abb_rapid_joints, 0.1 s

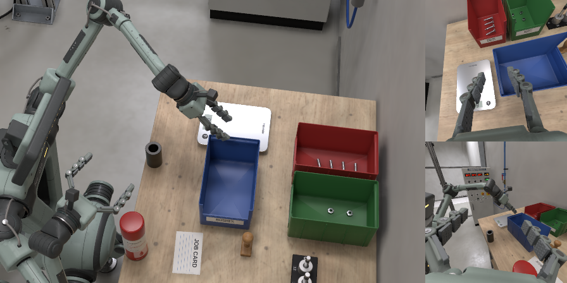R joints 71 42 5 125 -75 81 34, 380 -127 326, 41 91 -7, 87 -41 -27, 116. L joints 148 35 -120 98 -78 69 57, 628 152 176, 65 1 -76, 1 -100 0, 54. Torso joints 226. Camera 711 -957 1747, -6 56 -83, 99 13 2
T_ROB_R: MoveAbsJ [71.3,42.3,4.9,124.9,-74.6,80.5,33.6], vmax, fine, tool0;
T_ROB_R: g_MoveTo 116.0;
T_ROB_L: MoveAbsJ [147.6,35.3,-120.5,97.7,-78.3,68.7,56.9], vmax, fine, tool0;
T_ROB_L: g_MoveTo 53.5;
Set_torso [226.4];

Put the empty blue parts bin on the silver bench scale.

T_ROB_R: MoveAbsJ [71.4,42.3,4.8,124.9,-74.7,80.5,33.6], vmax, fine, tool0;
T_ROB_L: MoveAbsJ [147.5,36.0,-120.7,99.2,-78.9,68.6,57.8], vmax, fine, tool0;
